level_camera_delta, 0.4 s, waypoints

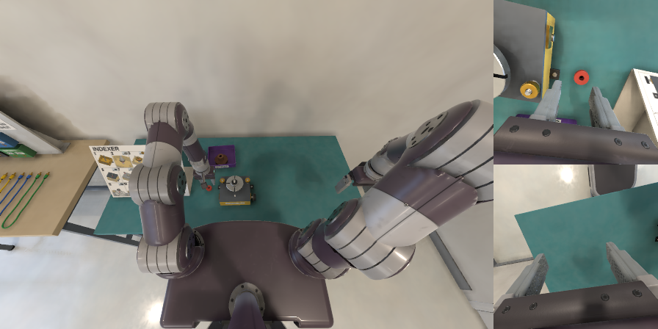R 391 560 255, 0 100 0, -100 0 0, 94. L -201 779 394, 1 100 0, -100 1 -4, 46. Base. Head 0 57. Camera 865, 0 84 54, 100 0 0

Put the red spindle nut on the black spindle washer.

R500500500 L488551500501500501500 B500500500
